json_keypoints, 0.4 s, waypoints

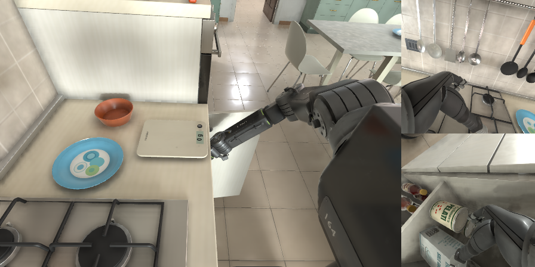R 360 -488 150, 56 -48 -67, 47 85 -22, 78, tips 13 -5 105, 18 85 106, 3 85 105, -10 85 102, -24 85 88. L 513 69 617, 35 -71 -61, -90 -44 0, 81, tips 13 10 103, 18 -89 104, 3 -89 105, -11 -90 102, -24 -88 86. Camera 346 75 883, -5 -72 -69, -100 1 6
{"right": {"points": [292.4, -430.1, 230.9, 336.9, -530.0, 161.5, 382.7, -446.5, 139.5], "thumb": [12.5, -5.5, 104.7], "index": [17.7, 85.0, 105.6], "middle": [3.4, 84.8, 105.0], "ring": [-10.5, 85.3, 102.2], "little": [-23.6, 84.7, 87.6]}, "left": {"points": [471.2, 154.4, 690.9, 467.7, 47.2, 617.2, 558.2, 91.2, 617.6], "thumb": [12.6, 10.3, 103.3], "index": [17.8, -89.0, 104.3], "middle": [3.3, -89.5, 105.3], "ring": [-10.6, -90.1, 102.1], "little": [-23.6, -87.9, 85.7]}}

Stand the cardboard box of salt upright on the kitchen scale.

{"right": {"points": [329.2, -459.1, 217.2, 364.4, -563.9, 149.8, 428.8, -491.3, 140.9], "thumb": [12.7, -5.5, 104.7], "index": [17.7, 84.5, 105.5], "middle": [3.4, 84.1, 105.3], "ring": [-10.5, 85.1, 102.2], "little": [-23.6, 84.7, 87.9]}, "left": {"points": [471.2, 154.2, 690.7, 467.8, 46.9, 617.1, 558.3, 90.9, 617.6]}}
